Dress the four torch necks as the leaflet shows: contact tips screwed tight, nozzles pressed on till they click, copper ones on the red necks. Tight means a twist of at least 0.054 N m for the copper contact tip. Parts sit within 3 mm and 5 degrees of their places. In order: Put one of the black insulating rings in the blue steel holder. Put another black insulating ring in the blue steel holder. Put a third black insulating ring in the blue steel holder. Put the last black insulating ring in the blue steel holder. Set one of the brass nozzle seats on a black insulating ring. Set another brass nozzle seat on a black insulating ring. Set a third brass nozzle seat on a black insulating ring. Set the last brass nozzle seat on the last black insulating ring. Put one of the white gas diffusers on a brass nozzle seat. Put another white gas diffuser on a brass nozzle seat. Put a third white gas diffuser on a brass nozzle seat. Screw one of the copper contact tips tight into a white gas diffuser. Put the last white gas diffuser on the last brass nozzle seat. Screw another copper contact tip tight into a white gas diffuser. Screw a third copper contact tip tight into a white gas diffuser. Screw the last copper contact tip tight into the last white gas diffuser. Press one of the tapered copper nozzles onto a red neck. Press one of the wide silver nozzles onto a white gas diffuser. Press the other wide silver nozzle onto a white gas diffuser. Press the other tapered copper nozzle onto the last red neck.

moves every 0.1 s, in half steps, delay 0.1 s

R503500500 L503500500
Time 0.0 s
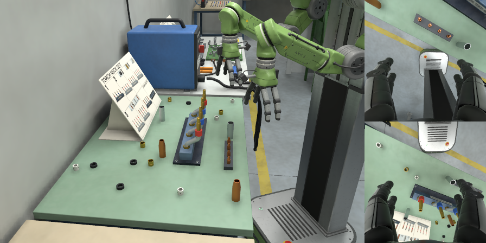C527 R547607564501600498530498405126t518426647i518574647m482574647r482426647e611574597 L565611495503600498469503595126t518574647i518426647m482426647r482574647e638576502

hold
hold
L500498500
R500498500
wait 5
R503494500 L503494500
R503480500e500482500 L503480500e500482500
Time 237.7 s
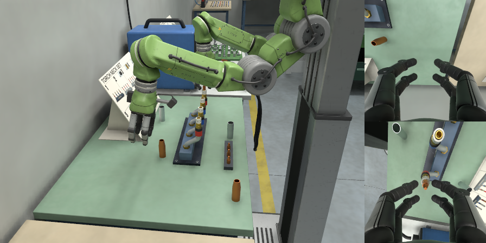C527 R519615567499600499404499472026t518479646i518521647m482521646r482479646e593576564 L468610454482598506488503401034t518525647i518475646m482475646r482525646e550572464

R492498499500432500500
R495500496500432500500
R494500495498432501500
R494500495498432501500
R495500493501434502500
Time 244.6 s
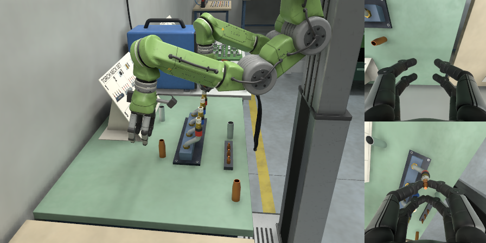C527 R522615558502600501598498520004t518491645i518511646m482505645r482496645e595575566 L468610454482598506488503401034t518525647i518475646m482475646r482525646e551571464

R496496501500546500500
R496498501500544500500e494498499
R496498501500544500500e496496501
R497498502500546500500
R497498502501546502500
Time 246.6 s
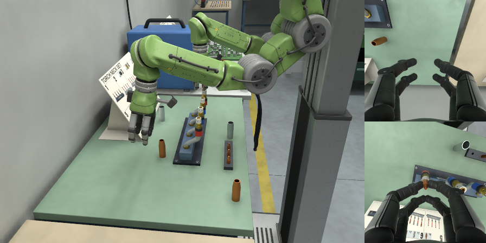C527 R516616562501600498504498400004t516491645i518511646m482505645r482496645e590576565 L468610454482598506488503401034t518525647i518475646m482475646r482525646e551571464

R503498508501546502500e502502499
R502498506501546502500t504530480i499457468e502500499
R500496507501546502500i499457469e500498500
R499498508500546500500t500528481i499459469e499500498
R495496511501546502500e497502500
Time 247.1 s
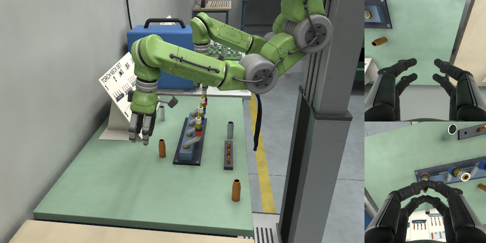C527 R518616563500600498462498407000t521501640i518506644m482505645r482496645e591576564 L469610454482598506488504401034t518525647i518475646m482475646r482525646e551571464

R495496513501546502500t497518488i500462471r500541467e499498498
R496498515500546500500e499498498 L498500504
R497498517500546500500t498492507i500505503m500499502r500500502e499500498
R497498517503544500500e502500499
R499500516503544500500t498493506i500504502m500499501r500501501e502498499
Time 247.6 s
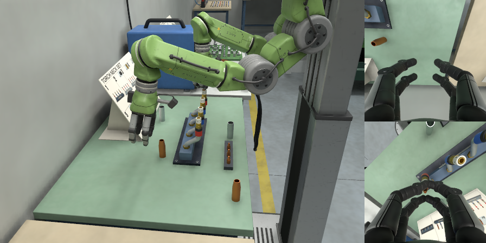C527 R518615564499600498427498432000t520501643i518510647m482506647r482494647e592576564 L469610454482598506488504401034t518525647i518475646m482475646r482525646e551571464

R501504516503546500500t498497502i500489496m500489495r500511495e503502498
R503504518501546502500t498511494i500470484m500470482r500530482
R504504517501544502500t498522485i500457469m500457467r500543466
R504504517503540500500t498524482i500455465m500455462r500545462e504498499 Le500502500
R503502515502534499500e504496499
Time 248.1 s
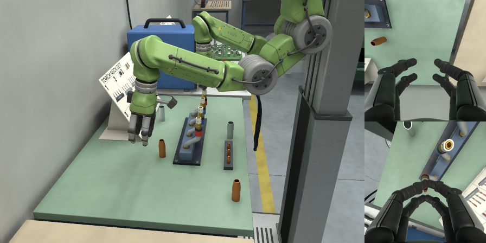C527 R519615565499600498405498468000t520502642i518508646m482504647r482495647e594577564 L468610454482598506488504401034t518525647i518475646m482475646r482525646e551571464

R503500515503526500500e502498499
R503500515503518500500t498522484
hold
R501500516503502500500
hold
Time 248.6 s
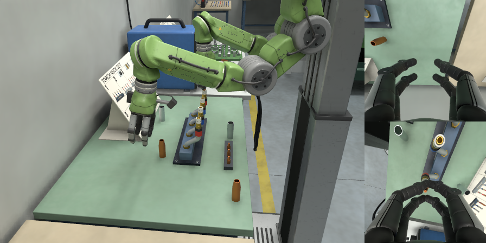C527 R519615565499600499402498482000t521502642i518508646m482504647r482495647e594576564 L468610454482598506488504401034t518525647i518475646m482475646r482525646e550571464

hold
R502502510t498518487i500460470m500460468r500541468
R503502508t499503497i500478487m500480486r500521486
R503502505500500500500t499484504i500503498m500506498r500494498
R504502502t499477505i500513500m500517500r500484500
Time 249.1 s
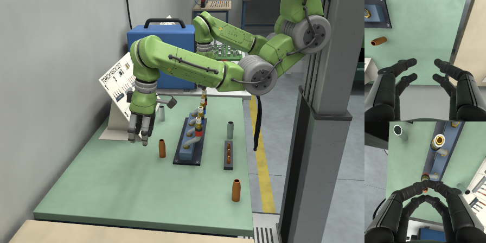C527 R519615565498600499402498483000t520500641i518507646m482505646r482494646e594577564 L468610454482598506488504401034t518525647i518475646m482475646r482525646e550571464

Ri500516501
Rt498485503i500515502
R503498500t499496501i500506501
R503498500i500501500
R502498503i500498500
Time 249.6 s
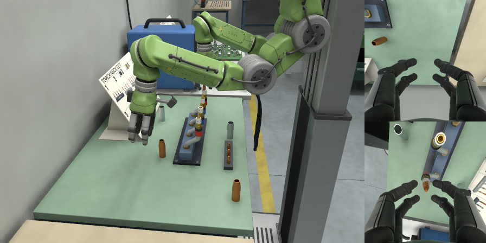C527 R520615566499600499402498482029t519478647i518523647m482521647r482479647e594576564 L468610454482598506488503401034t518525647i518475646m482475646r482525646e550571464

R502500506
R502500506
R502500506
R501500504
R500500503
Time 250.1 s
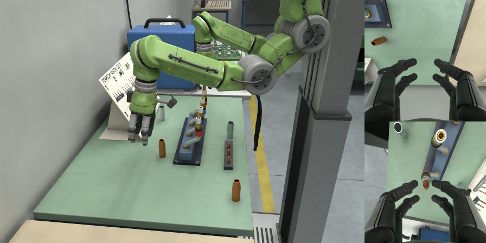C527 R520615567499600499402498482027t519478647i518521647m482521647r482479647e594576564 L468610454482598506488503401034t518525647i518475646m482475646r482525646e550571464

hold
hold
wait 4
Rt500504500i500497500m500497500r500503500
Rt500506500i500495500m500495500r500505500
Rt500506500i500495500r500505500
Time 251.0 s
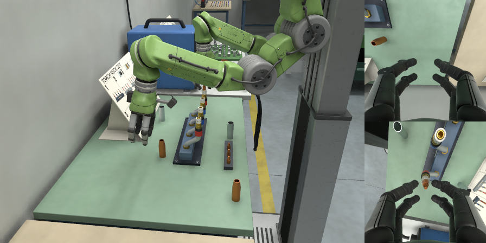C527 R519615567499600499402498482021t519482647i518519647m482519647r482481647e594577564 L468610454482598506488503401034t518525647i518475646m482475646r482525646e550571464

Rt500506500i500495500m500495500r500506500
Rt500506500i500495500m500495500r500506500
Rt500506500i500495500m500495500r500506500
Rt500506500i500495500m500495500r500506500
Rt500501499i500500499m500495500r500506500
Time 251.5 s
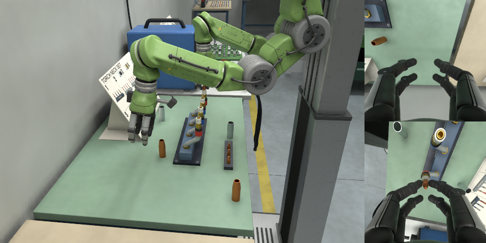C527 R519615567499600499402498482009t519489648i518514647m482512647r482489647e594577564 L468610454482598506488503401034t518525647i518475646m482475646r482525646e550571464

R502500499i500500499m500495500r500506500
R502500499m500495500r500505500
Rm500495500
Rt500506498i500492497m500493497r500507496
Rt500514494i500481492m500483490r500518489
Rt500514494i500481492m500482490r500519489
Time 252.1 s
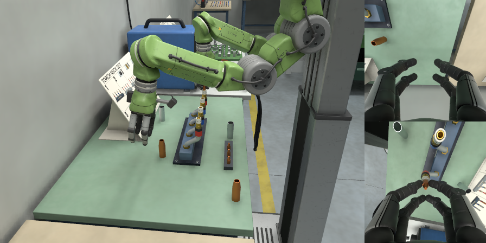C527 R519616567499600499402499482007t519490646i518513646m482506646r482496646e594577564 L468610454482598506488503401034t518525647i518475646m482475646r482525646e550571464

Rm500484491
R503498500500502500500t500513494i500482492m500483491
R503498500500506500500t500514494i500481492m500482491r500519490
R503498500500512500500t500514493i500480491m500482490
R504498502500514500500m500481490r500520489
R504498502500518500500t500515493
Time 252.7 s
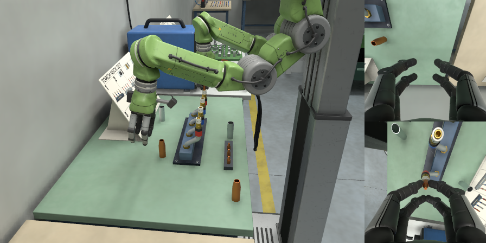C527 R520616567499600499401499490006t519490646i518513646m482506646r482496646e594577564 L468610454482598506488503401034t518525647i518475646m482475646r482525646e550571464

R506498501501520502500i500479490m500480489
R506498501501520502500t500517491i500476488m500477487r500524486
R506498501500520500500t500519490i500473486m500475485r500526484
R506498501498522501500t500517491i500476488m500477487r500523486
R506498501498522501500t500515493i500478490m500479489r500521488
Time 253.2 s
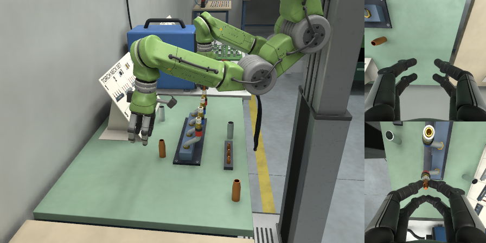C527 R521616567498600500400498509005t518491646i518512646m482506646r482496646e595578564 L468610454482598506488503401034t518525647i518475646m482475646r482525646e550571464

R506498501500520500500t501517491i500477488m500477487r500523486
R506498501500520500500t501519490i500474486m500475485r500526484
R506498501500520500500t501521489i500471484m500472483r500529482
R504498502500518500500t501522488i500470483m500471482r500529481
R501498502500512500500
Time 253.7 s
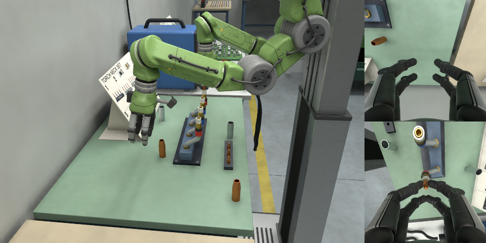C527 R521616567498600500404498527005t517491646i518512646m482506646r482496646e595579564 L468610454482598506488504401034t518525647i518475646m482475646r482525646e550571464

R501498502500508500500
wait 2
Rt501517491i499477488m500478487r500523486
Rt500506497i500492497m500492496r500508496
Rt500499500i500501500m500501500r500499500
Rt500499500m500501500r500499500
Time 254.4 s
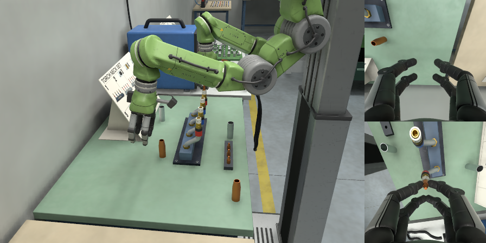C527 R521615567498600500405498530007t517489647i518513646m482507646r482495646e595579564 L468610454482598506488504401034t518525647i518475646m482475646r482525646e550571464

Rt500499500i500502500m500501500r500499500
Rt500499500i500502500m500502500r500498500
Rt501495500i500506500m500507500r500493500
Rt501490499i500510500m500511500r500486500
Ri500507500m500510500
